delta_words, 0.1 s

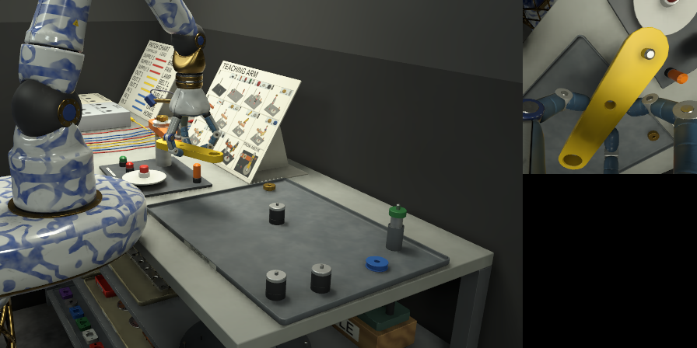R -152 367 1224, 0 100 1, 61 -1 80, 43, tips 0 -34 136, 22 16 134, -22 16 134. Base. Camera 499, 1 32 95, 100 -3 0

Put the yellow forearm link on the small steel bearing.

R left 9 up 22 away 20 cw 22 close 15t500507497i499495499m502495499 B500500500
